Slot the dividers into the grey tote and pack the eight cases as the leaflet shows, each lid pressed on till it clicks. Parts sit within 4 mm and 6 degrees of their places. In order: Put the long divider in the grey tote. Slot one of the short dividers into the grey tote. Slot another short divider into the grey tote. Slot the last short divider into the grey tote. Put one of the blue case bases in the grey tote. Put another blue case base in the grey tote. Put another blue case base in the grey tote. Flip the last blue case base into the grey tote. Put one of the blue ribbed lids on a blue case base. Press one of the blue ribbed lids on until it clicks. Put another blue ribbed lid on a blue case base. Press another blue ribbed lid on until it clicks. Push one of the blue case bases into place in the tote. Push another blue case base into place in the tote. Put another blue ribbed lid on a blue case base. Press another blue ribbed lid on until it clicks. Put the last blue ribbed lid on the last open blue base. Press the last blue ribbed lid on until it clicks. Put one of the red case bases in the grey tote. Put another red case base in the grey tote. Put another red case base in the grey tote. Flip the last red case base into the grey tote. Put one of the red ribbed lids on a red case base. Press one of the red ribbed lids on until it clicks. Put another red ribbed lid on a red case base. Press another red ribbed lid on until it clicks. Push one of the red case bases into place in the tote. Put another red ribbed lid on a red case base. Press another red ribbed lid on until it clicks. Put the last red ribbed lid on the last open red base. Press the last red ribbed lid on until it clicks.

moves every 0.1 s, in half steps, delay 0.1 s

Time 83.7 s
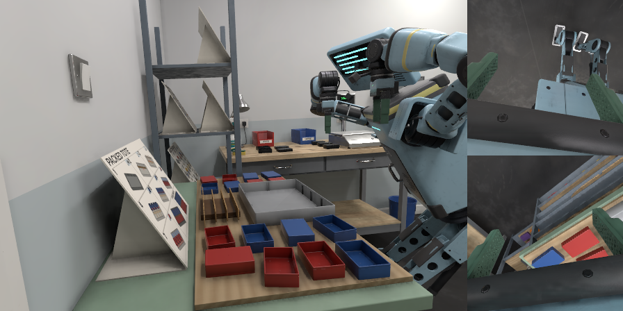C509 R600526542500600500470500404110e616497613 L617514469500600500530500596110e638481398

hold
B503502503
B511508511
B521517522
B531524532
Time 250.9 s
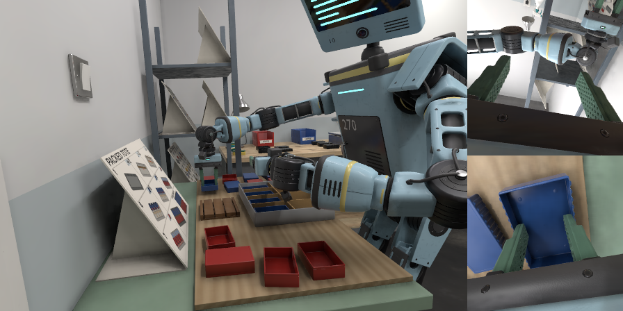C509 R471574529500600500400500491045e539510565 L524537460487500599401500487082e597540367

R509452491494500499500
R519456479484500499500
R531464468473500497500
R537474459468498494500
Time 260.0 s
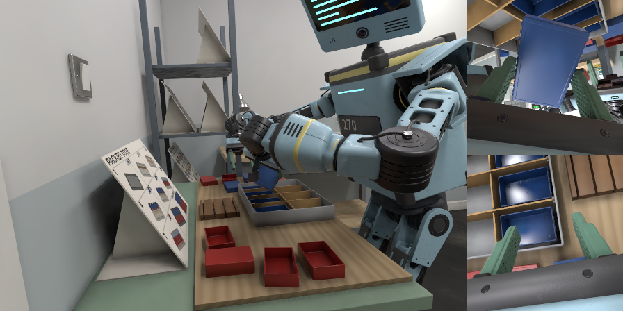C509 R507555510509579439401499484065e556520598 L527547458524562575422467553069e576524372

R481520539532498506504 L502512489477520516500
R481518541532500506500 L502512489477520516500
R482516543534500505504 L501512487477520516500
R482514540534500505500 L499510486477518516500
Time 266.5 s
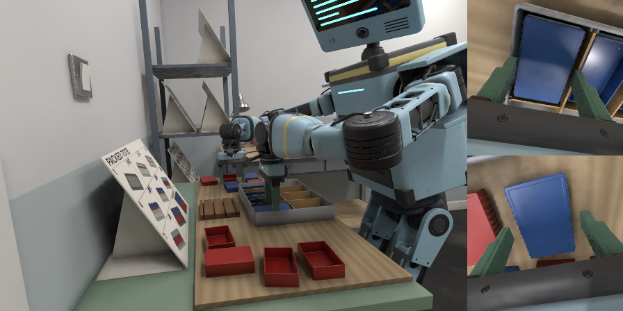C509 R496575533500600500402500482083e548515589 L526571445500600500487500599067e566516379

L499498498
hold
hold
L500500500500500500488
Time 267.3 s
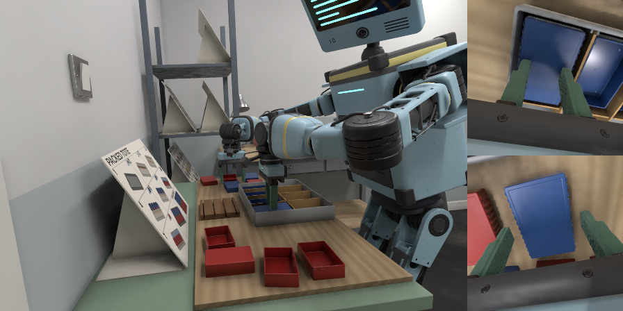C509 R496575533500600500402500482083e548515589 L525571445500600500487500599036e566516379

L500510500
L502508499
L502510499
L502512499
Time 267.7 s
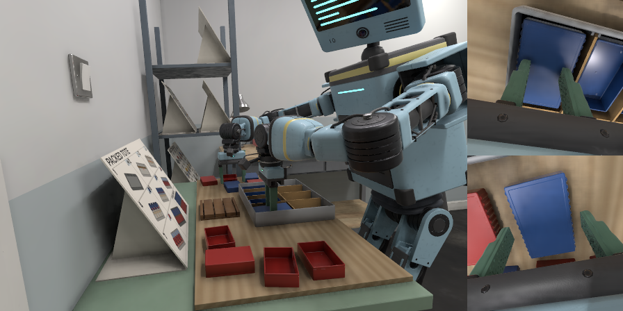C509 R496575533500600500402500482083e548515589 L525572445500600500487500599036e566517379

L500512500
L500510500
hold
L502512499
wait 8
L502514499
L502516499
L502518499
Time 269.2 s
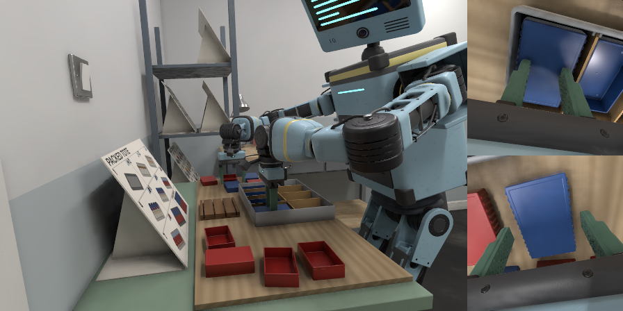C509 R496575533500600500402500482083e548515589 L525573445499600500487500599036e566517379

L502520499
L502522499
L502524499
hold
L502526499
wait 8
L502528499
L503530498
L503532498
L503534498
L503536498
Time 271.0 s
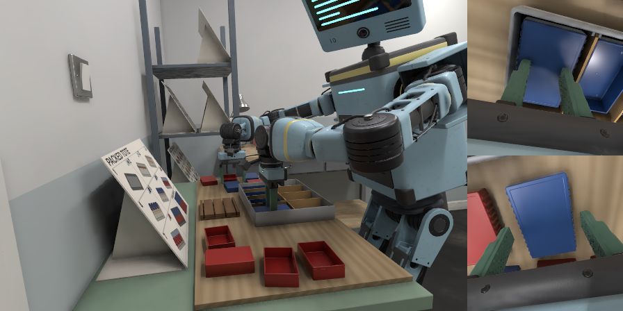C509 R497574533500600500402500482083e548515589 L525573445499600500487500599036e566517379

hold
hold
L503538498
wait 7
R496502498 L503532498
R496506501 L503528498
R496508501 L503518498
R496510501 L503506498
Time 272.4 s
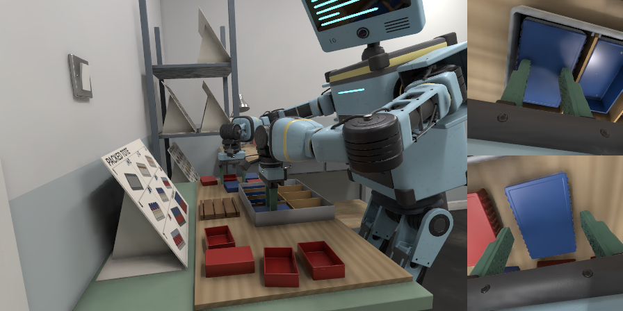C509 R496575533500600500402500482083e548515589 L525573445499600500487500599036e566517380

R497510500 L503488498
R500508500 L505470496
R501506502 L506462488500492500500e502474486
R501508502 L507468475500482500503
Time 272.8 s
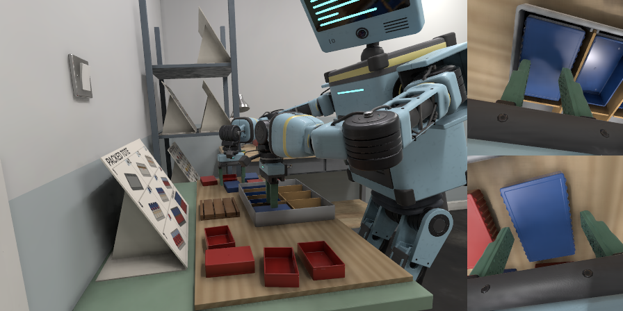C509 R496577533500600500402500482083e548516589 L526568444500600499485500599036e566514378

L510484463500474500503
L511498455500468500495
L513506451502466499500
L513506451502466499500
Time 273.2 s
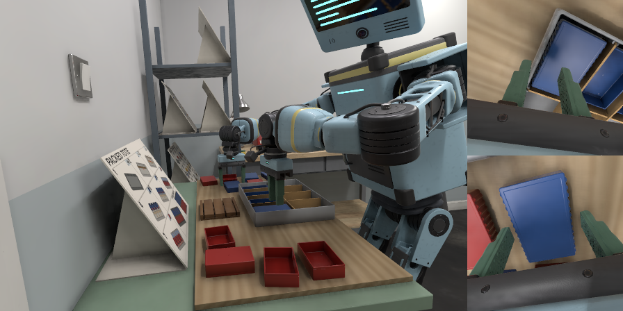C509 R496577533500600500402500482083e548516589 L528565436499600500466500594035e570513372

L513506451499466498500
L513504451499466498500
L512504452500466500500
L512504452500466500503
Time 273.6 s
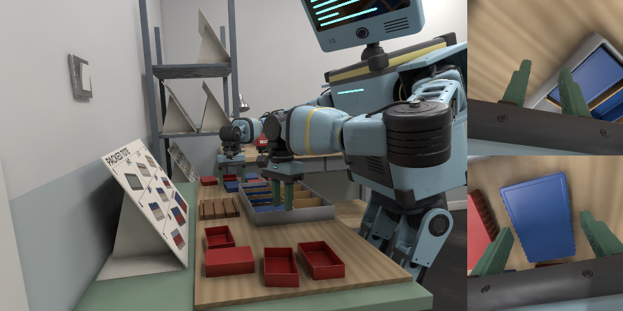C509 R496577533500600500402500482083e548516589 L531566425500600500443500582035e577512365

L512504452500466500500
L512504452500466500495
L512504452500468500500
L513504453500468497500
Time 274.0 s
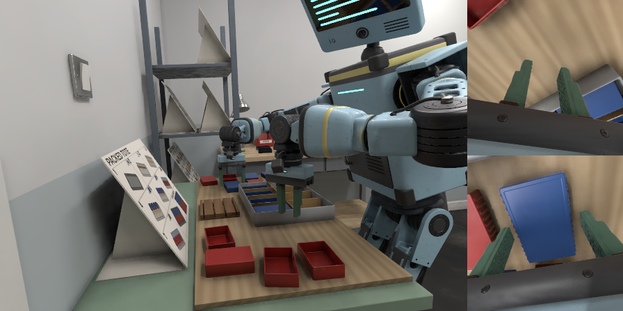C509 R496577533500600500402500482083e548516589 L533566413499600500422500562033e587511357

L513504453500466497500
L511502455500466500500
L513502453500466500500
L513502451500466500503
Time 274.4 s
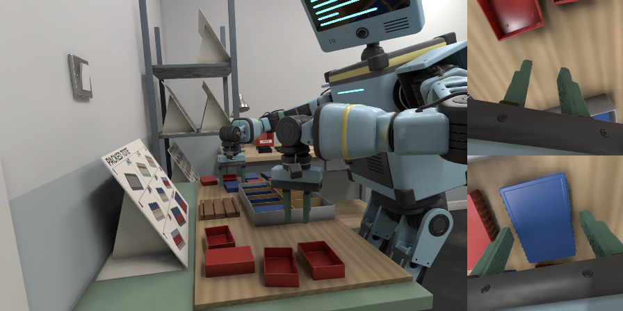C509 R496577533500600500402500482083e548516589 L536567404500600500410500543033e593510354

L513502451500466500500
L515502452500466500495
L516502451500466500500
L516504451500466500495
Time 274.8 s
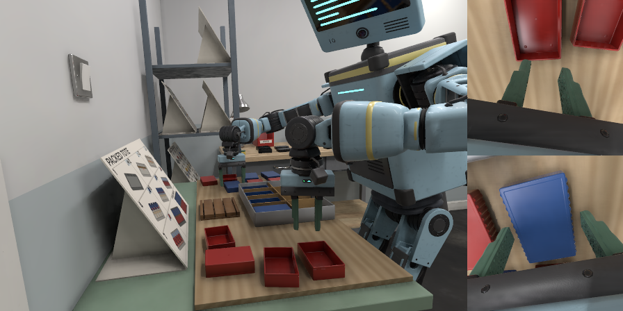C509 R496577533500600500402500482083e548516589 L539567393500600500402500518031e601507349

L514510455500468500500
L512518459499470498500
L509530471499480498500
L504538485500490500500
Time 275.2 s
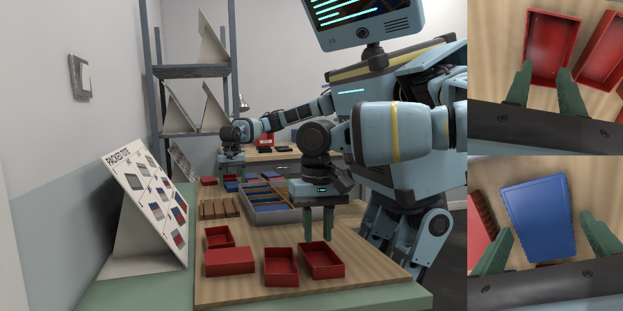C509 R496577533500600500402500482083e548516589 L542570384500600500400500494030e608506347

L501540494
L502536499
L500528500
L500518500
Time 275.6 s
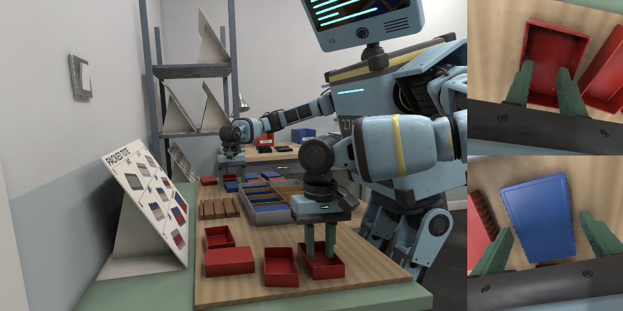C509 R496577533500600500402500482083e548516589 L542578383501600500400501492030e609508347

hold
hold
hold
R500502500500500500478 L500502500
hold
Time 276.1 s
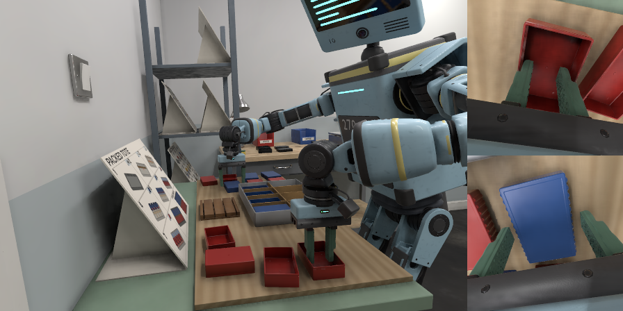C509 R496577533500600500402500482083e548516589 L542579383500600500400500492030e609508347

hold
R500500500
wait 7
R500492500
R500480500
